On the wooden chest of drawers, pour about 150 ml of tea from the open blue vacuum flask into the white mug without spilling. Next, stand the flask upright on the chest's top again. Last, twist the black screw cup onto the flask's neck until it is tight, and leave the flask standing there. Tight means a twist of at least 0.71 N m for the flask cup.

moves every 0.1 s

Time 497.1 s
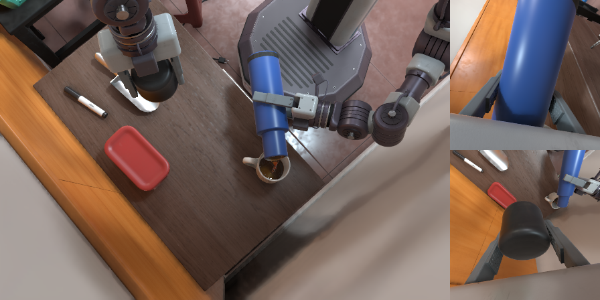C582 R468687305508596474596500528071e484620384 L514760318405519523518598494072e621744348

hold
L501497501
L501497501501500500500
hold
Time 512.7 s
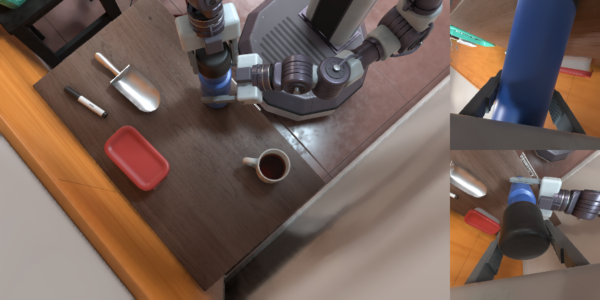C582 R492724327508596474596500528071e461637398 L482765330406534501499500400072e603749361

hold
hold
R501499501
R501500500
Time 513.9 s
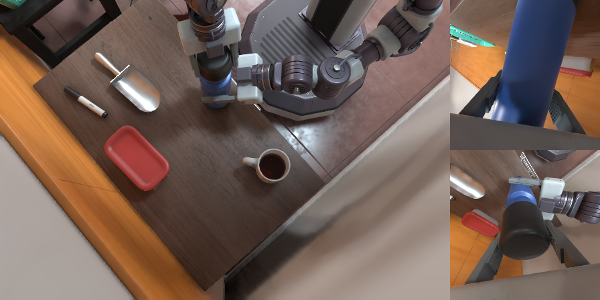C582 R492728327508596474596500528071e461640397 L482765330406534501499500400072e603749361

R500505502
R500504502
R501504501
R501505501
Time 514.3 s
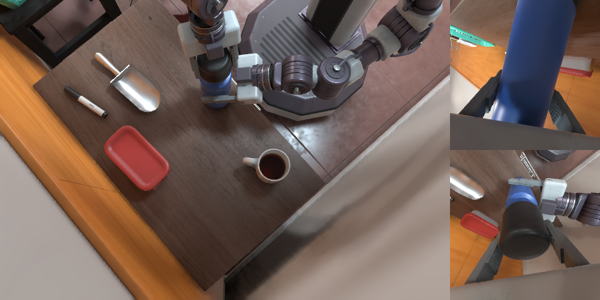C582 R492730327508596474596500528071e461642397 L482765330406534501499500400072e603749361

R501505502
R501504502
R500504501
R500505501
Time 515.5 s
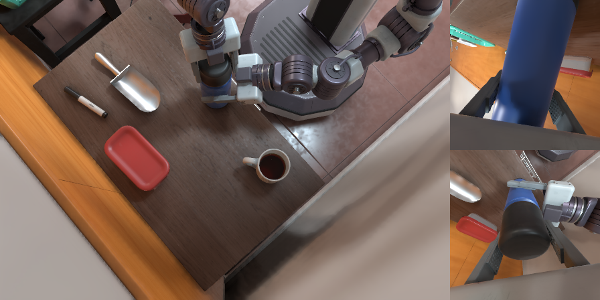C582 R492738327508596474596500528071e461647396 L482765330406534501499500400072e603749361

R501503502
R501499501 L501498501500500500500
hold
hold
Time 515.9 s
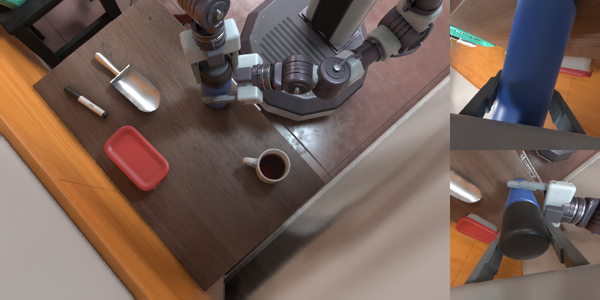C582 R492739326508596474596500528071e461647395 L482765330406535501499500400072e603749361

R501499502
hold
hold
R500499502500501500500
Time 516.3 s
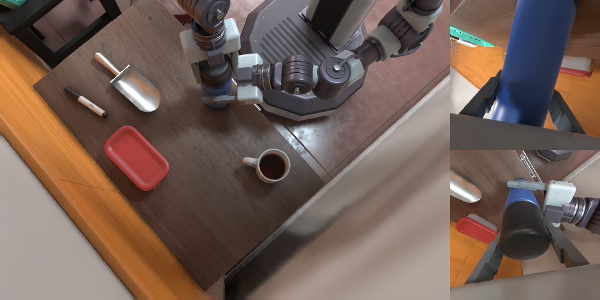C582 R492739327508596474596500528071e461647396 L482765330406535501499500400072e604749361

R500499502500504500500
R500499501500508500500
R499500501500513500500
R499500501500516500500
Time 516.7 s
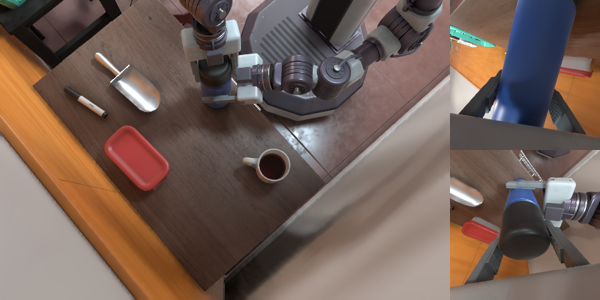C582 R492739326505596473599500517071e461647395 L482765330406535501499500400072e604749361

R499500502500517500500
R499500502500518500500
R499500502500518500500
R499500502500517500500
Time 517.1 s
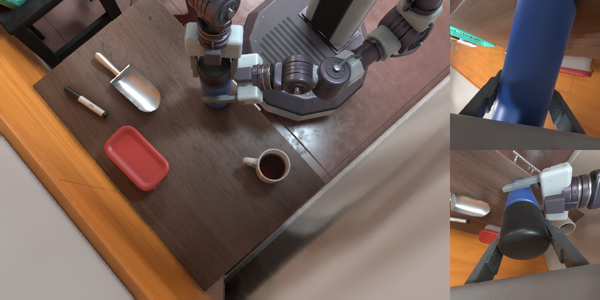C582 R491739327498596472600500494071e462648393 L482765330406534501499500400072e604749361

R499500502500517500500
R499500502500516500500e506499493
R500500502500510500500
R500500502500504500500
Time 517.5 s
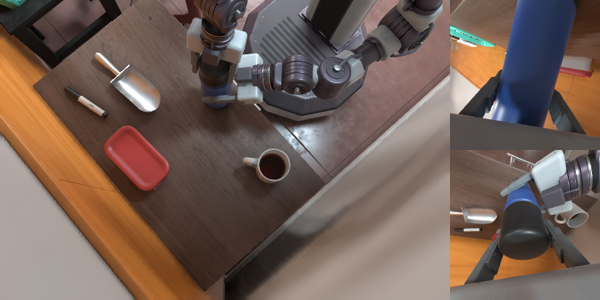C582 R490739327491596474595500470071e464648391 L483765330406534501499500400072e604749361

hold
hold
R501500502500500500516
hold
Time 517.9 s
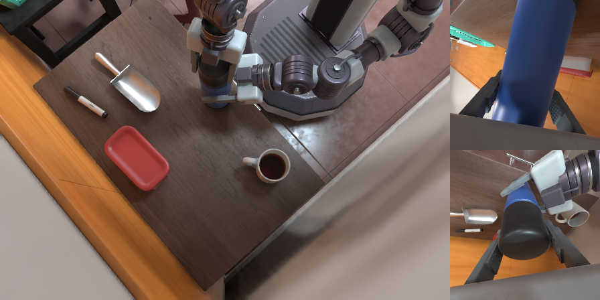C582 R490739327492596474595500469073e464648391 L482765330406534501499500400072e604749361

hold
hold
hold
hold
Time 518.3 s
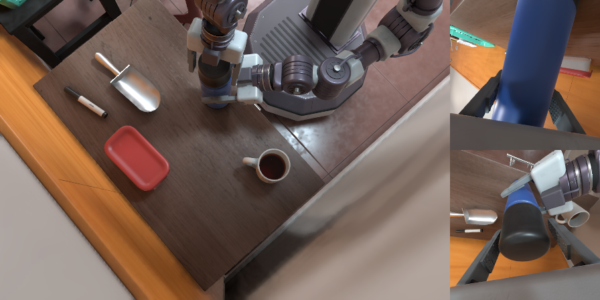C582 R490739327491596474595500469087e464648391 L482765330406535501499500400072e603749361

R501499502502500499500
R502499504507500498500
R502499505510500497500
R502500506512500496500
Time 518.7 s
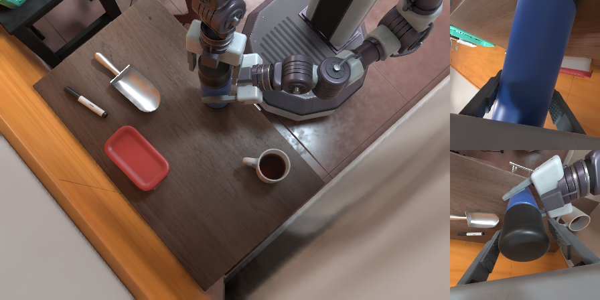C582 R491739328494598482595500469087e467648388 L482765330406535501499500400072e603749361

R502500506513500496500
R503499506512500496500e518491485
R502498505509494497500e516489488
R501498504504484499500e509492494
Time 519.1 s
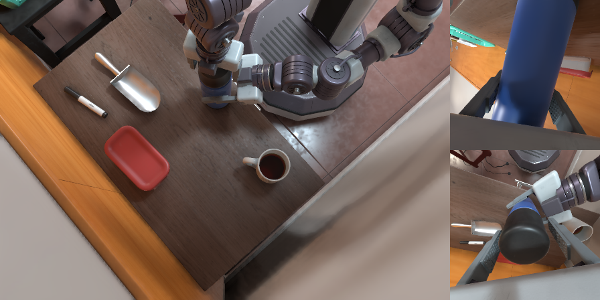C582 R492739330500600499596500472087e473645383 L482765330406535501499500400072e603749361

R500499503501471500500e506492497
R500499502500459500500
R500499501499452500500
R501499501499450500500
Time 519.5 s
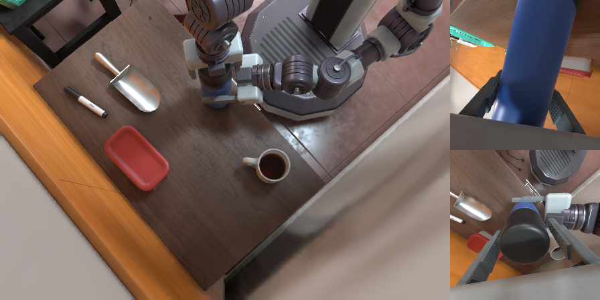C582 R492739330500600500596500528087e475641382 L483765330406535501499500400072e604749361

R501499502500449500500
R500499502500449500500
R500499502499450500500
R500499501499449500500
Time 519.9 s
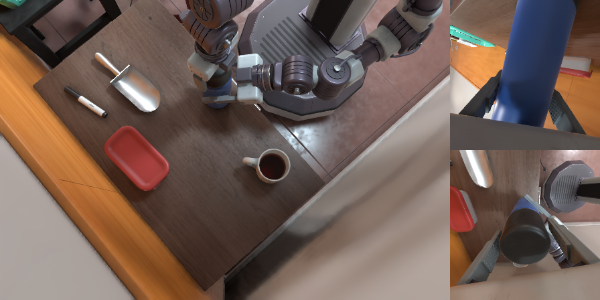C582 R491739330500600500558499582087e477636382 L483765330406535501499500400072e603749361

R501499502500449500500
R501499502500450500500
R500499502499450500500e502498499
R500499501499449500500e499502500
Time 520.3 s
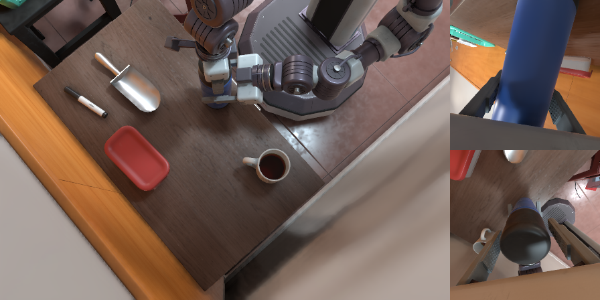C582 R492739330500600500476500597087e480633381 L483765330406535501499500400072e603749361

R500499502500449500500e500502499
R501499502500449500500e500502499
R501499502500449500500
R501499502499449500500e500502499
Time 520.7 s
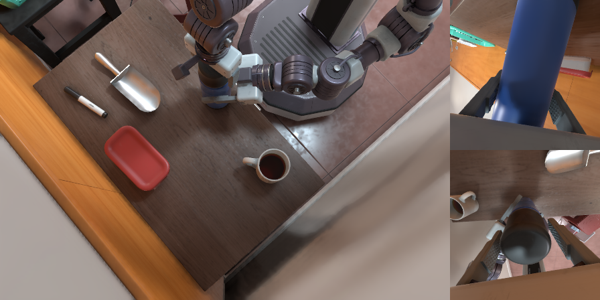C582 R492739330500600500421500561087e480633381 L482765330406535501499500400072e603749361

R500498501499449500500e499503500
R500499502500449500500e500503499
R500499502500449500500e500502499
R501500502500449500500
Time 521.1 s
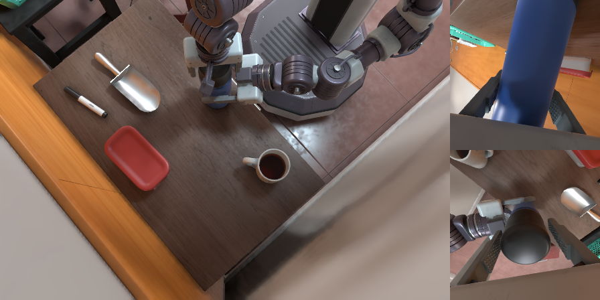C582 R492739330500600500402500479087e480633381 L482765330406535501499500400072e603749361

R500499501499449500500e501501499
R501498501499449500500e499503500
R500499502500449500500e499504499
R500500502500450500500e499504499
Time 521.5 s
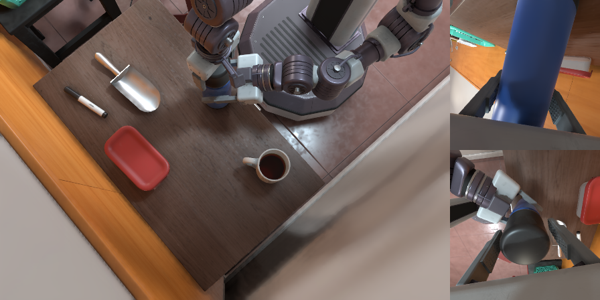C582 R492739330500600500444500417087e480633381 L483765330406535501499500400072e603749361

R501500502500450500500e499504499
R501499502500449500500
R500498502500454500500e504497498
R500499502499465500500
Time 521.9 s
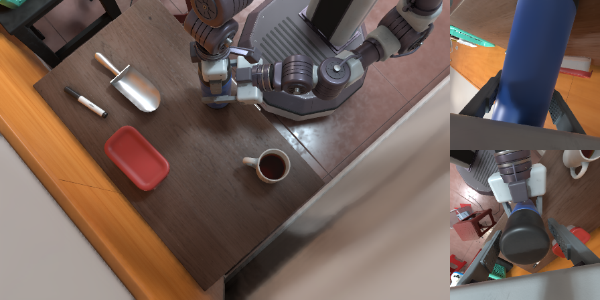C582 R492739330500600501515501401087e481632381 L482765330406535501499500400072e603749361

R501499501499479500460
R500499501500490500460
R500499502500498500460
R500499502500501500460
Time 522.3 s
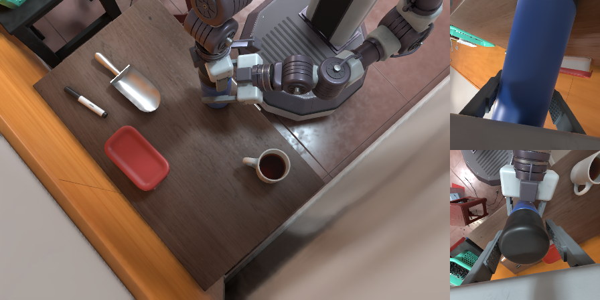C582 R492739330500600500534500406074e481631381 L483765330406535501499500400072e603749361

R501499502500500500460
R501499501500500500490
R501499502500500500490
R500499502500500500490
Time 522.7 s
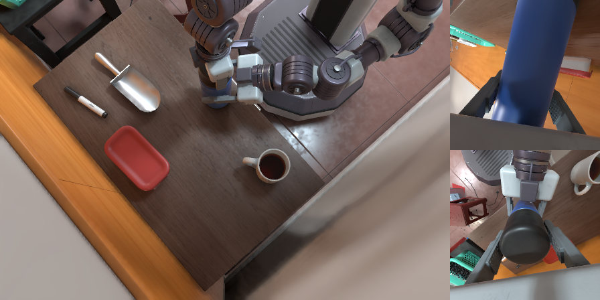C582 R492739330500600500534500406071e481632381 L483765330406534501499500400072e604749361

hold
hold
hold
R501499501
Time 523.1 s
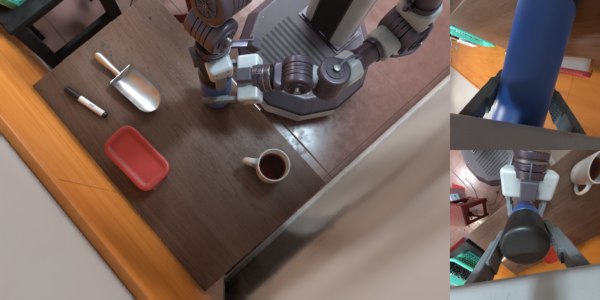C582 R491739330500600500534500406071e481632381 L482765330406535501499500400072e603749361

hold
hold
hold
R500499502499511500500
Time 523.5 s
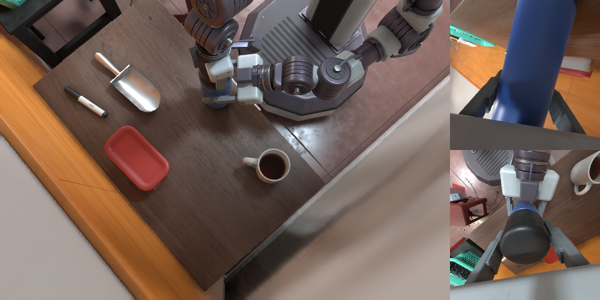C582 R492739330500600501534500406071e481632381 L483765330406534501499501400072e603749361

R500499502499524500500
R500500502500536500500
R500500501500545500500
R501500501500550500500
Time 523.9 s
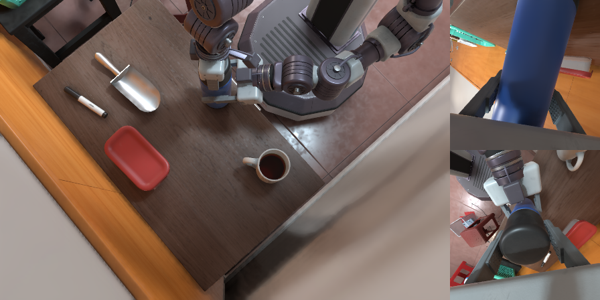C582 R492739330500600500484500401071e478635382 L482765330406535501499500400072e603749361

R501500501500551500500
R501500502500550500500
R501500502500550500500
R500500502500550500500
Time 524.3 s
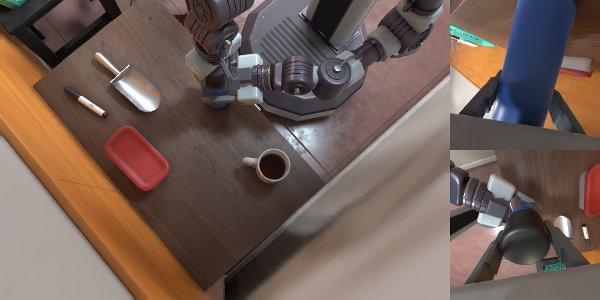C582 R492740330500600500421500439071e475641382 L483765330406534501499500400072e604749361

R500500502500550500500
R501500502500550500500
R501500502500550500500e499504500
R501500502500550500500
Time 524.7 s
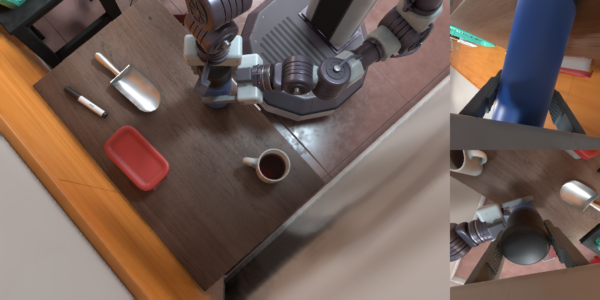C582 R491740330500600500401500510071e473644383 L482765330406535501499500400072e604749361

R501500501500550500500e501502499
R501500501500550500500e501501499
R501500501500550500500e501500499
R501500501500551500500e501501499
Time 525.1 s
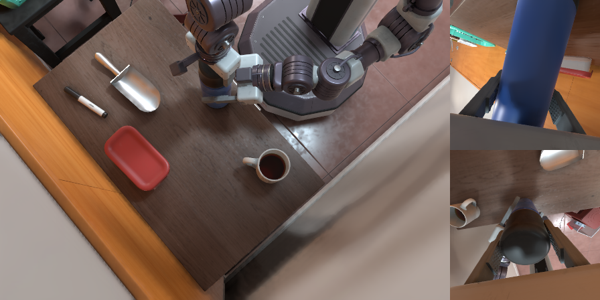C582 R491740330500600500435500576071e474645383 L483765330406534501499500400072e604749361

R501500501500550500500e501502499
R501500502500550500500e499504500
R501500501500550500500e500501500
R501500501500550500500e500501500
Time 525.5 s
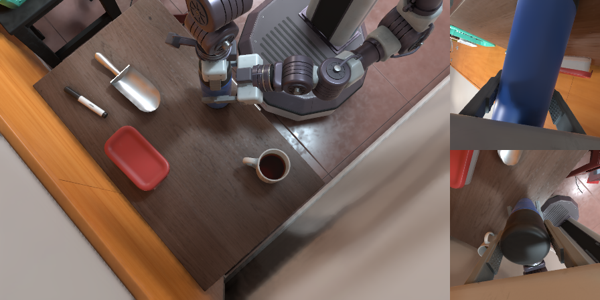C582 R491740330500600500504500600071e474645382 L483765330406535501499500400072e604749361

R501500502500550500500e500501500
R501500501500551500500e500501500
R501500501500551500500e501501499
R501500501499550500500e499503500
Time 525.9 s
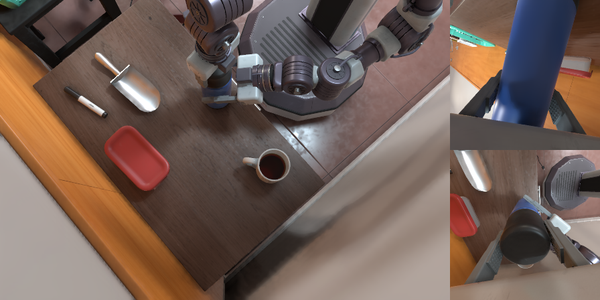C582 R491740330500600500571500570071e474645382 L483765330406534501499500400072e604749361

R501500501499547500500e500500500
R501500501499530500500
hold
hold
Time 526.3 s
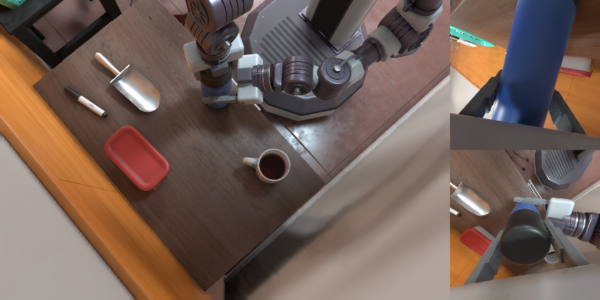C582 R492740330500600500595500532071e474645382 L483765330406534501499500400072e604749361

hold
R500499501500500500516
hold
hold
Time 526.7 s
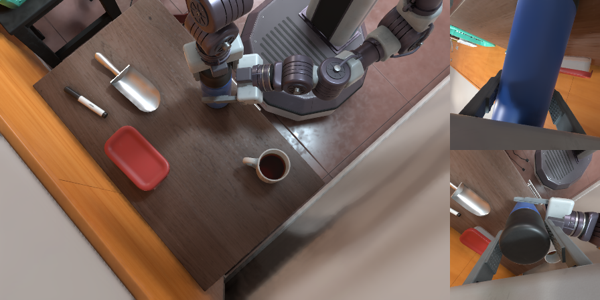C582 R492740330500600501595500532078e474645382 L482765330406535501499500400072e603749361

hold
R501499502
hold
R500499502499495500500
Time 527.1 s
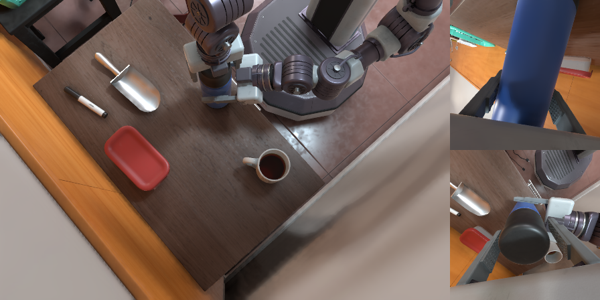C582 R492740330500600500595500532087e474645382 L482765330406535501499500400072e603749361

R500499502499485500500
R500498502500484500460e503494499
R501499502500492500460
R501499502500498500460
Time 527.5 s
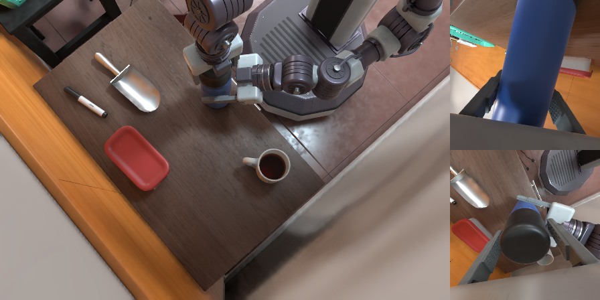C582 R492740330500600500588500548081e474643382 L482765330406535501499500400072e603749361

R500499502500500500460
R500499502500500500460
R500499502500500500490
R501499502500500500490
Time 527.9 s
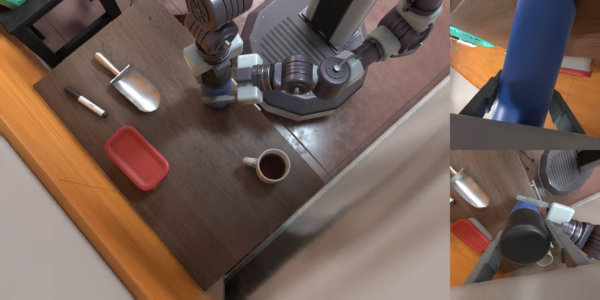C582 R491740330500600500588500548073e474643383 L482765330406535501499500400072e603749361

R501499502500500500490
hold
hold
hold
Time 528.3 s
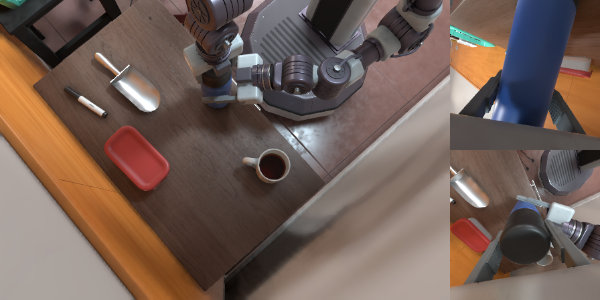C582 R492740330500600500588500548073e474643382 L483765330406535501499500400072e604749361

hold
R500499502500511500500
R500499502500521500500
R500499502500524500500
